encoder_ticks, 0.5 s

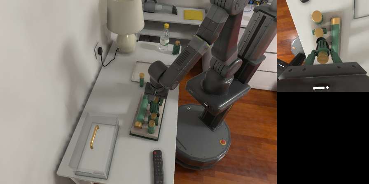R joints 0 31 104 0 45 -42, 459 -68 144, 0 -1 -100, 67 -75 0, 51. Torso joints 445. Base. Camera 865 371 945, -36 -52 -77, -83 56 1
2051,2406,3230,2042,2557,1574,51,445,0,0,2048

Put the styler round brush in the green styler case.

2034,2430,3242,2044,2521,1591,41,445,0,0,2048
